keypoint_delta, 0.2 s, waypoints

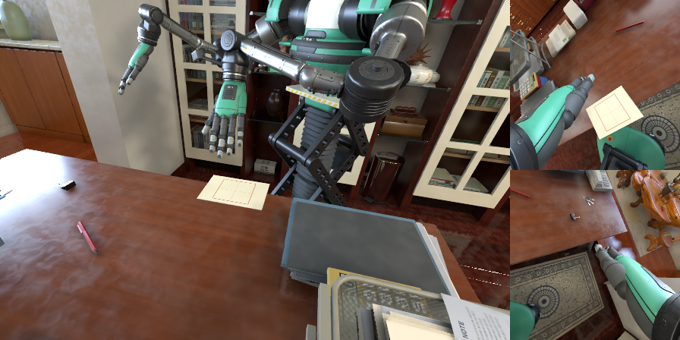R -358 190 879, 32 94 12, -88 34 -33, 30, tips 55 104 75, 27 144 96, 5 153 102, -18 145 97, -40 121 88. L -63 250 629, 7 94 34, 19 -35 92, 30, tips 56 -104 74, 27 -143 97, 4 -154 101, -18 -145 97, -40 -123 85. Camera 446, 2 51 86, 100 -5 0

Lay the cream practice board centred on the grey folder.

R501499500503498502495501499t500500500i500500500m500500501r500500500l499502497 L501499501499502496500499504i500500500m500499499r500501501l499499498
